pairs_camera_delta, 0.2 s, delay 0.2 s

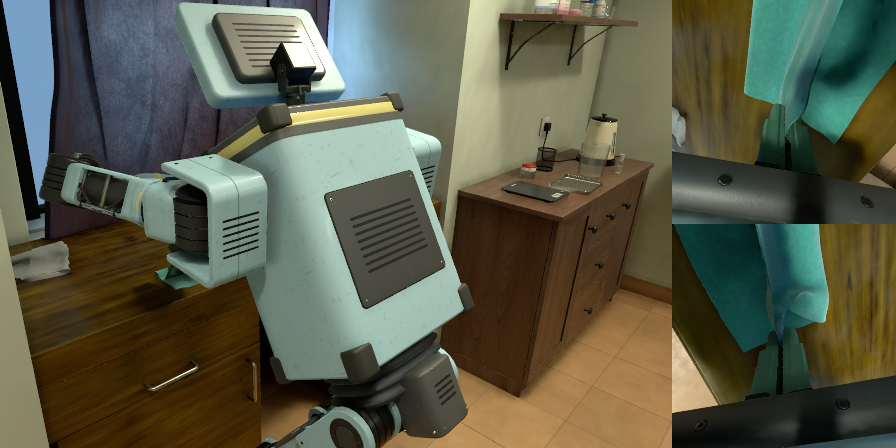R -257 66 1472, -42 65 64, -60 -73 34, 2. L -413 115 1336, -53 68 51, 60 72 -35, 2. Base. Camera 1399, 4 -93 -36

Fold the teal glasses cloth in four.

R: position x=+0 y=+0 z=+0 rotation rx=-0.2 ry=+0.1 rz=-0.2 grip=-2 | L: position x=-1 y=+0 z=+0 rotation rx=+0.0 ry=-0.1 rz=+0.0 grip=-2 | base forward=+0 left=+0 turn_left=+0.0
